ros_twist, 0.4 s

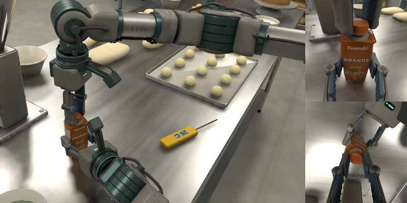R 616 -70 131, 1 0 -100, -5 100 0, 26. L 614 -69 55, 84 -50 -21, -51 -86 0, 46. Camera 292 390 558, 25 -79 -57, -92 -36 11

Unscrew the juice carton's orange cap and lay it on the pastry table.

right_twist: {linear: {x: -0.002, y: 0.000, z: 0.018}, angular: {x: 0.00, y: 0.00, z: 0.33}}
right_gripper: {position: 0.015}
left_twist: {linear: {x: 0.000, y: 0.000, z: 0.000}, angular: {x: 0.00, y: 0.00, z: 0.00}}
left_gripper: {position: 0.038}
